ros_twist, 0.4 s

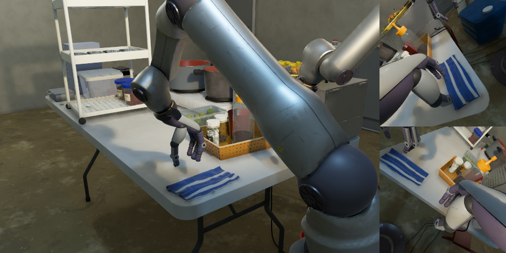R 448 50 135, -20 -8 -98, 90 39 -21, 44, tips 16 21 137, 25 81 138, 5 81 137, -15 82 134. L 478 349 93, -3 7 -100, -47 88 7, 56, tips 16 -15 137, 26 -87 138, 5 -88 138, -15 -88 134. Camera -368 519 481, 93 -20 -32, -22 -98 -3

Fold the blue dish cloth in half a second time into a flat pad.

right_twist: {linear: {x: 0.000, y: -0.001, z: 0.001}, angular: {x: 0.00, y: 0.00, z: 0.00}}
right_gripper: {position: 0.044}
right_thumb: {thumb_x: 0.000, thumb_y: 0.000, thumb_z: 0.000}
right_index: {index_x: 0.000, index_y: 0.000, index_z: 0.000}
right_middle: {middle_x: 0.000, middle_y: 0.000, middle_z: 0.000}
right_ring: {ring_x: 0.000, ring_y: 0.000, ring_z: 0.000}
left_twist: {linear: {x: 0.004, y: -0.008, z: -0.016}, angular: {x: -0.04, y: -0.02, z: 0.00}}
left_gripper: {position: 0.057}
left_thumb: {thumb_x: 0.000, thumb_y: 0.000, thumb_z: 0.000}
left_index: {index_x: 0.000, index_y: 0.000, index_z: 0.000}
left_middle: {middle_x: 0.000, middle_y: 0.000, middle_z: 0.000}
left_ring: {ring_x: 0.000, ring_y: 0.000, ring_z: 0.000}
